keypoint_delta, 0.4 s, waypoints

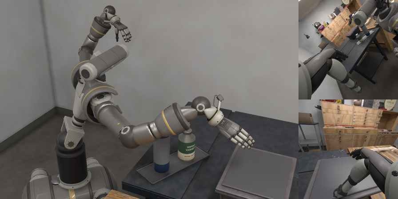R 346 756 1166, 57 78 26, 52 -10 -85, 81, tips 13 -19 99, 18 97 100, 3 97 101, -10 98 97, -23 95 80. L -174 671 2129, 14 98 -16, -64 21 74, 81, tips 13 10 103, 18 -89 104, 3 -90 105, -11 -90 102, -24 -88 86. Camera 1049, 0 45 89, 100 1 0

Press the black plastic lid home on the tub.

done
